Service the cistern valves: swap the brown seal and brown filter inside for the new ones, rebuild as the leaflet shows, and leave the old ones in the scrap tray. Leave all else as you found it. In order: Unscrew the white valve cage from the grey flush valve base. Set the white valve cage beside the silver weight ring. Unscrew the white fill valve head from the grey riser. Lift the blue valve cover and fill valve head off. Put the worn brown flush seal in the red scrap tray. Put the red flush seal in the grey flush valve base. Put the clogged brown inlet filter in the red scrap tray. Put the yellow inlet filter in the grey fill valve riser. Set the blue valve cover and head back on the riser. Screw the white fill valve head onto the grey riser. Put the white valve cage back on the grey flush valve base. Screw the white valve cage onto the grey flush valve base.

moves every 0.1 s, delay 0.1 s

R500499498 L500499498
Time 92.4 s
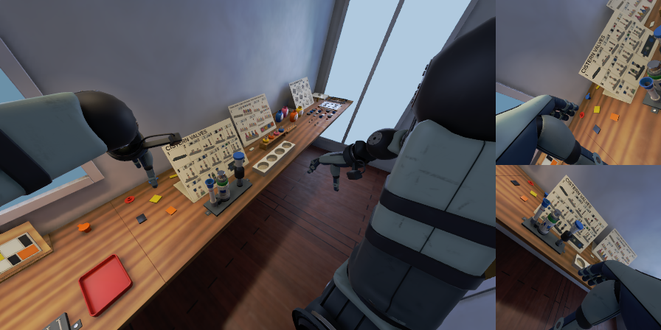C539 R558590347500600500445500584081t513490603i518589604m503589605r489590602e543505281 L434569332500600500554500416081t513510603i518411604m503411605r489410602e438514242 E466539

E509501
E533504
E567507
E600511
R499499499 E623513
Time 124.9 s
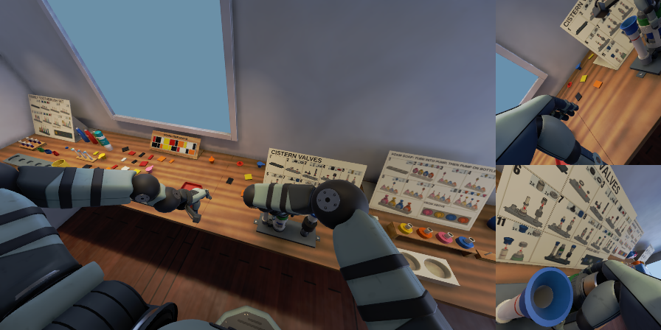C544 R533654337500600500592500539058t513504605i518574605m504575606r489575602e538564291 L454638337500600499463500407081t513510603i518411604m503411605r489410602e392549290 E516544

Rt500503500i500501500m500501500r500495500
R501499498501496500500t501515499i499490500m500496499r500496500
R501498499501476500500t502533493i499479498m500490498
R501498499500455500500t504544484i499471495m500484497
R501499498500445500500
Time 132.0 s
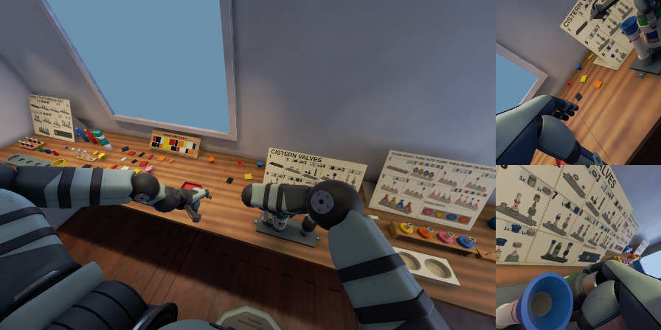C544 R533654337500600500593500537051t513508604i518572605m504572605r489568602e537563290 L454637337500600499463500407081t513510603i518411604m503411605r489410602e392549290 E516544

R501499499500445500500
R501499499501443501500t504541485i500472494m501484497r500497500e545474494
R501499500500444501500t503536489i500475496m501485498
R501499500500445501500t501529492i499479497m501489498
R500500499500445501500t500521496i499484499m501491499
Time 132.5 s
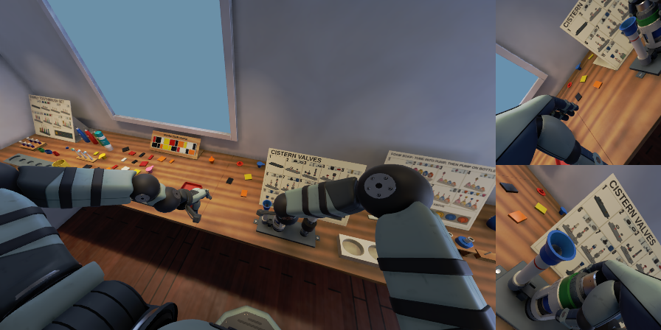C544 R533654338500600499528501596048t513511605i518572605m503571605r489565602e557550289 L454638337500600500463500407081t513510603i518411604m503411605r489410602e391549291 E516544

R500500499500445501500t500513498i499489499m501494499
R499500499501455501500t500506500i500495500m500497500
R499500498501468501500t501501500i501500500m499500500
R499500498500483500500t501501500i501501500m500501500r500501500
Rt501501500i501501500r500502500
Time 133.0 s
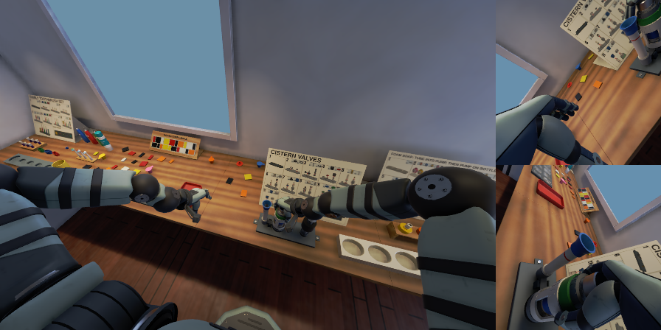C544 R533654338500600500448500585051t512508605i517572605m503571605r489565602e572549284 L454638337500600499463500407081t513510603i518411604m503411605r489410602e391550290 E516544

R500500499t500501500i500501500m501501500
Rt500499500i500502500m500502500r500503500
R501500499500516500500t501496499i500506500m500506500r500507500
R501500499500539500500t501490499i500508500m500509500r500511500e486497503
R500499499500553500500t500492500i500507500
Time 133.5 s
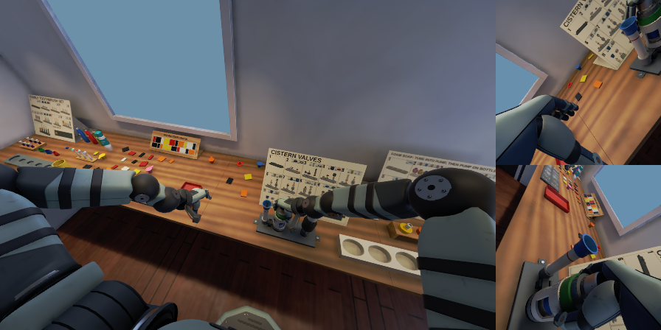C544 R533655338500600499450501587056t513507604i518576605m503575605r489569602e572549284 L454638337500600499463500407081t513510603i518411604m503411605r489410602e391550290 E516544

R499498499500556500500t499496500i499503500m500503500
R499498499501556499500i499499500m500499500
R501498500501557499500t500502500m500497500
R502499500501558499500i500497500
R502499499500558499500t500502500i501500500m501500500
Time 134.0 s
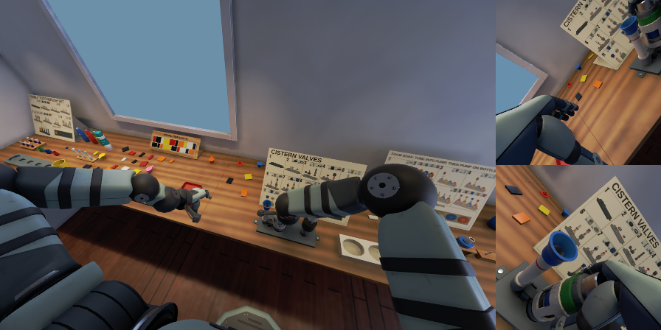C544 R533654338499600499544501590068t512500604i517581605m503580605r489577602e554552289 L454638337500600499463500407081t513510603i518411604m503411605r489410602e392549290 E516544

R501499497500549499500t500505500i500497500m500497500r500497500
R500499497500534499500t500507500i500494500m500494500r500493500
R500499497500519500500t500507500i500490500m500491500r500495500
Rt500506500i500490500m500495500r500495500
R501500498t500505500i500495500m500495500r500495500
